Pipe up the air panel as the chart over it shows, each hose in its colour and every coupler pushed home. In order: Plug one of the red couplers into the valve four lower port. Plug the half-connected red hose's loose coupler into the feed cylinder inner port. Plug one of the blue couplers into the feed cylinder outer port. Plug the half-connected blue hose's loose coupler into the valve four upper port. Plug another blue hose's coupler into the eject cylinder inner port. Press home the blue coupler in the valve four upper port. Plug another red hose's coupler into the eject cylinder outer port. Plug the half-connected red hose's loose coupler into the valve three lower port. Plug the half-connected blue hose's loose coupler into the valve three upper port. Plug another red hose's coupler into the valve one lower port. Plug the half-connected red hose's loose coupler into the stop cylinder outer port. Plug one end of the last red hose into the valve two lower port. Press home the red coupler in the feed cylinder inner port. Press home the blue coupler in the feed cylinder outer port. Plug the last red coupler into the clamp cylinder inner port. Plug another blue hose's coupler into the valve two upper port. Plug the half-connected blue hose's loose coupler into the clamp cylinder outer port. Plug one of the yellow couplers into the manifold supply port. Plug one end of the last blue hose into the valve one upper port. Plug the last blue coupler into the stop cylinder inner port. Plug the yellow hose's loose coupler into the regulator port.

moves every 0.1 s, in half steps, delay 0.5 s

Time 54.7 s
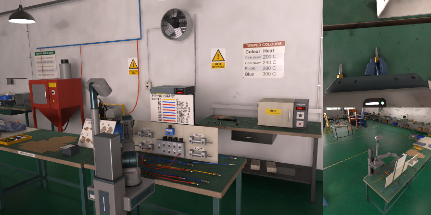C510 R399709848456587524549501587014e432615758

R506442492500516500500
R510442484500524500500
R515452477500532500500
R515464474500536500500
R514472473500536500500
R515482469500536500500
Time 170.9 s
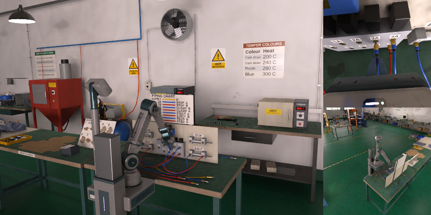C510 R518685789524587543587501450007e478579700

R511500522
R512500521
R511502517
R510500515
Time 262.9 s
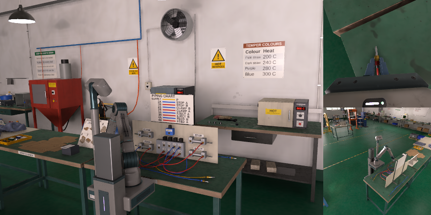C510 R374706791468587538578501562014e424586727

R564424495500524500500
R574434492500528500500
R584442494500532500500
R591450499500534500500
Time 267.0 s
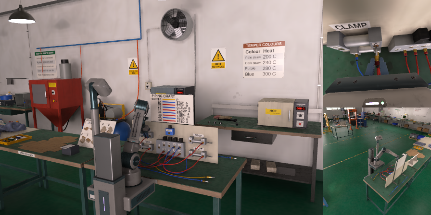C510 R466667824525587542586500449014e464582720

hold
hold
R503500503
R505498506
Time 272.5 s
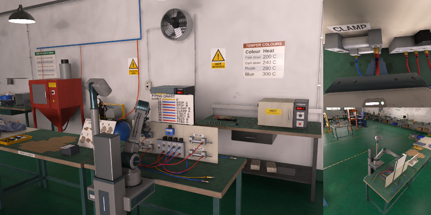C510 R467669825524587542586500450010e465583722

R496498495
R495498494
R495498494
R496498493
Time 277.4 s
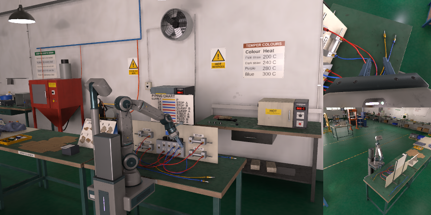C510 R537657714549587495488501401035e438569677

R562550440500522497500
R547568447500516500500
R533584456500512500500
R524596467
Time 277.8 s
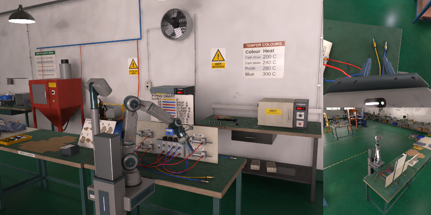C510 R553664698547587485470501405035e452570680

R517600477499504498500e575530520
R508592488
R502576496
R497550500
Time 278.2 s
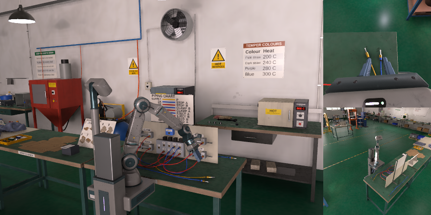C510 R565676686545587479456501410035e468573682

R497532500
R497516500
hold
hold
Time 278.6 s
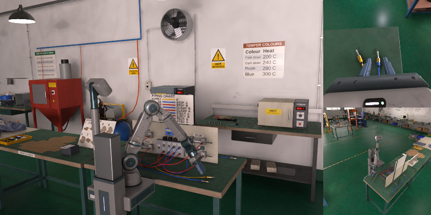C510 R568696682545587477454501411035e484579686

hold
R500510500
R497520500500502500500
R496526501
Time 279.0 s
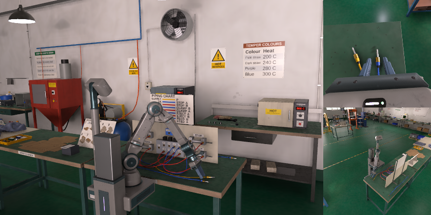C510 R567702682545586477454501411035e488582691

R496524501
R498522501
R500520503
R500512500
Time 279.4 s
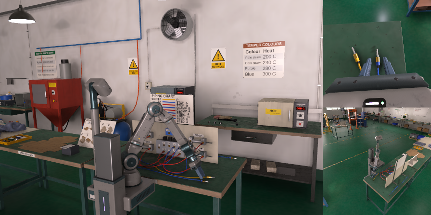C510 R567703682545586477454501411035e489582692

hold
hold
R501500502501500502466
hold
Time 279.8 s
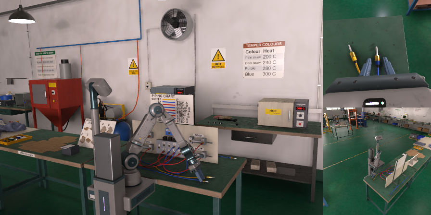C510 R567708682545586477453501412035e492585697

R499500498500500500500
hold
hold
hold
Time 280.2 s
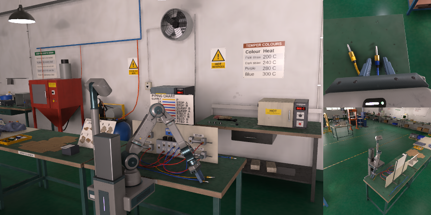C510 R567709682545587477453501412034e492586699

hold
hold
hold
R500488500
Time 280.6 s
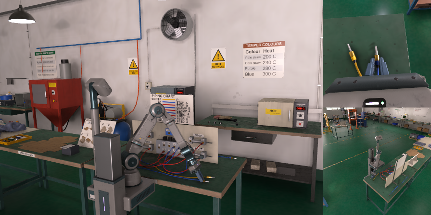C510 R567709682544587477453501412014e492586698

R499474498
R497454500
R496438501
R492422506501496502500
R486410512500494503500
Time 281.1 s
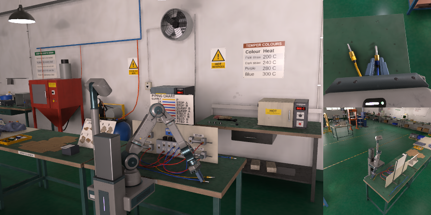C510 R567709682544587477453501412014e492586698

R483406520500494503500
R482408528501492504500
R477416538502488506500
R469422550504484507500
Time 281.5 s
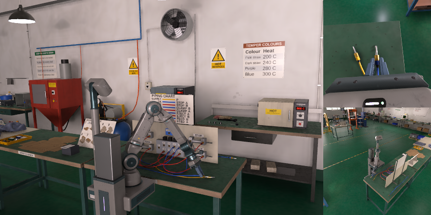C510 R566699682544587477453501412014e487581691

R457428557504482507500
R450434561502480509500
R444446563501476507500
R442458565502474506500
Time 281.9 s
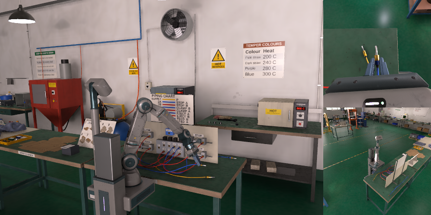C510 R562679687544588481458500409014e472574683

R440468572502472506500
R441476579501468504500
R439486580503466503500
R437496577501466502500
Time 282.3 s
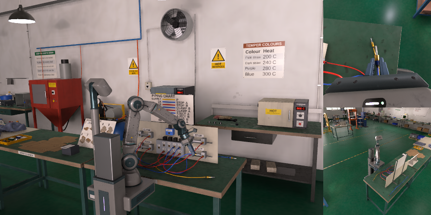C510 R553664699541590488471500404014e458570681

R437498574501464502500
R440500577500464500500
R442502578502464499500
R444508576502464499500
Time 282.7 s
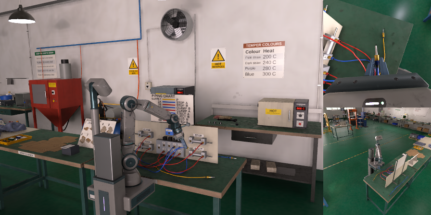C510 R541658714540592498493501400014e447569680

R442510578502464499500
R439510583503462497500
R439512583503462497500
R444516582502464499500
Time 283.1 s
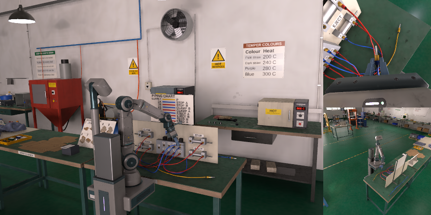C510 R528658730539592508518501402014e440569678

R448524581502464499500
R451532581503464497500
R455536583505464496500
R462540585505464496500
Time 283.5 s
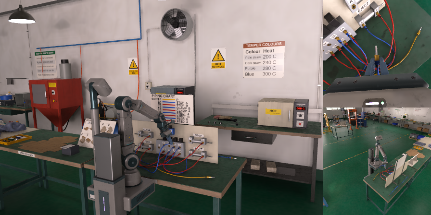C510 R515660747537591520544501410014e439569678

R479548581505466496500
R496554576505470496500
R509556576505476496500e580522561
R516554575505480496500
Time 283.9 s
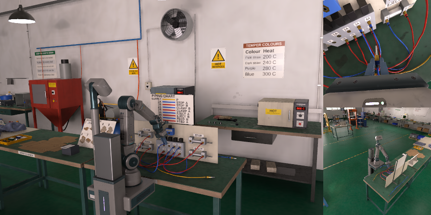C510 R504665763532590530566501425014e444569681

R520544567503486497500
R519530557502492499500
R519514541502496499500
R516506525
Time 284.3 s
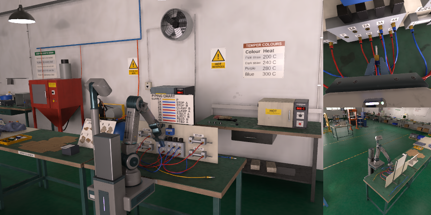C510 R501676780527588539581501442014e455571691

R508500512
hold
hold
R502500499
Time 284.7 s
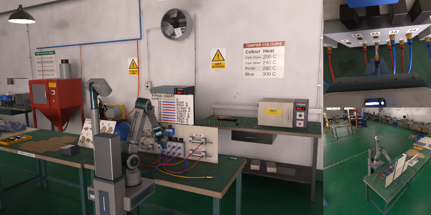C510 R505684793524587543586501450014e469577704

hold
hold
R504498502498500501500
R505498503
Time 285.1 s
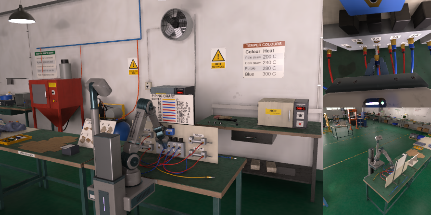C510 R506684796524587543587501450014e471578706

R507498505498500501500
R505500506
R508500506
R507500505
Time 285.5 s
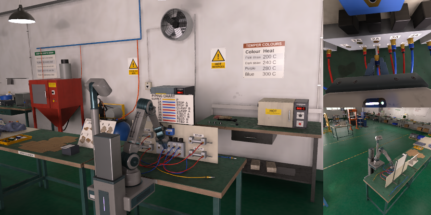C510 R506684796524587543587501450014e471578706

R505500503
R502500506
R501502507
R502500506
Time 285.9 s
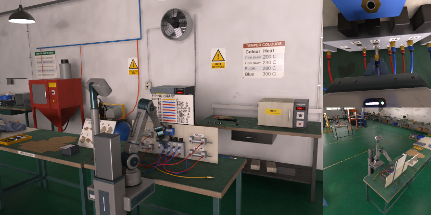C510 R508684797524587542587501450014e473579707

R504500507
R506500508
R506500508
R505500506
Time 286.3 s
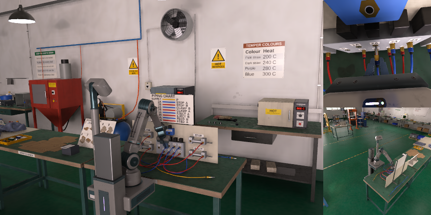C510 R509684798524587542587501450014e474579707

R505500503
hold
hold
hold
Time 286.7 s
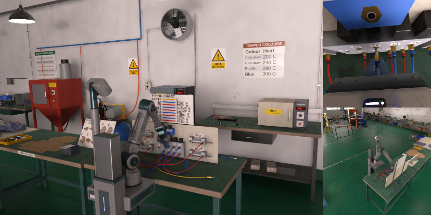C510 R509684800524587542587501450014e474580709

R504498505
R506498508
R506498510
R508498512
R508500512
R508500509
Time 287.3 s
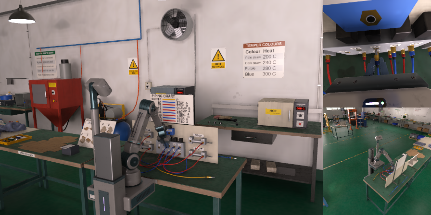C510 R510684800523588542587501450014e475581709

R506500510
R508500512
hold
hold
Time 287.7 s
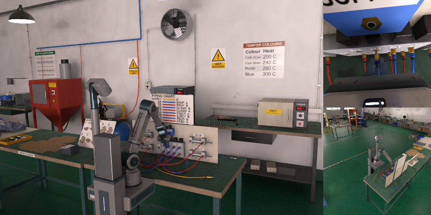C510 R510684802523588542587501450014e476581710

hold
hold
hold
R504500505503500500514
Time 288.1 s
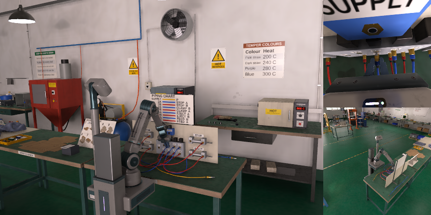C510 R511684803523588542587501450014e477582711

R504500502503500500510
R500502497
R496500498
hold
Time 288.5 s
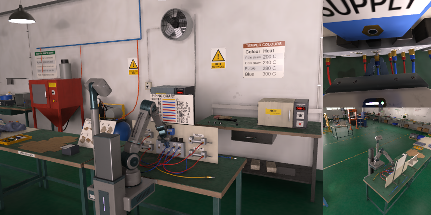C510 R511684803523588542587501450014e477582711

hold
hold
R491500487502500499503
R482502473502500499494
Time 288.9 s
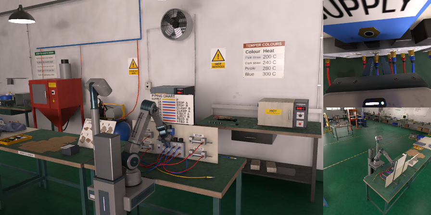C510 R512684803523588542587501450024e477582710

R477502467500500497500
R478502468500500497491
R485502479
R490500485
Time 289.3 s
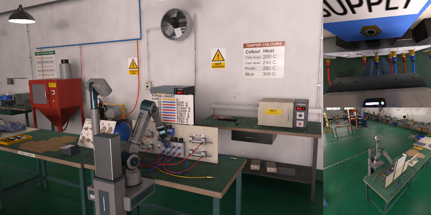C510 R511684803523587543587501450024e477582710

hold
hold
R504500505
R509502511
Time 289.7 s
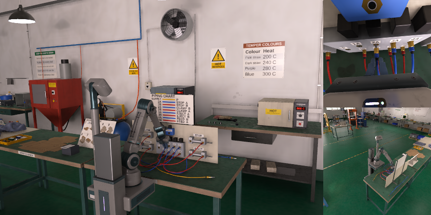C510 R507685797525587543587500450009e471579707

R510500512
R510500515
R511500519
R514500522
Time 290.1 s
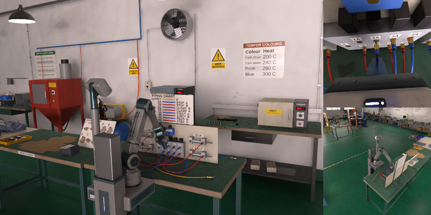C510 R506685795525587543587500450007e470578706

R515500521503500500500
R514500520
R511502517
R510502515
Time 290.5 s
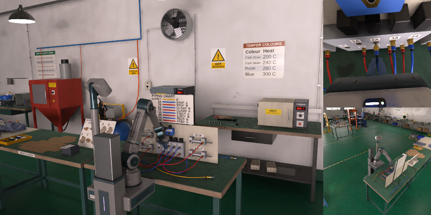C510 R507685796525587543587500450007e472579708

R510500515
R510498515
R510498515
hold
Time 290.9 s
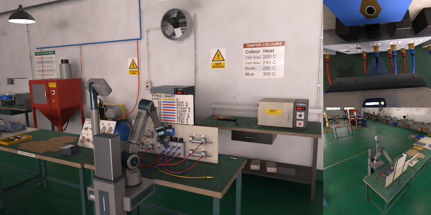C510 R509685800524587543586501450009e474580709

hold
R505498509
R501498502
R496498495
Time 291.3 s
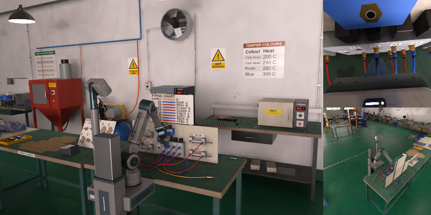C510 R509685800524588542587501450010e475581710

R492498491
R492500491
hold
hold
R498500501500500500495
